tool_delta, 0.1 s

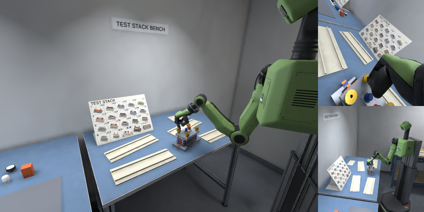R 138 433 837, -2 100 1, -91 -2 42, 0, tips 21 44 80, 18 46 123, 6 44 75, -10 40 66. Base. Camera 559, 0 32 95, 100 -1 0

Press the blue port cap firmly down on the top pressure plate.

R500497502503500500500t500500500i499503502m500500500r500500500 B500500500
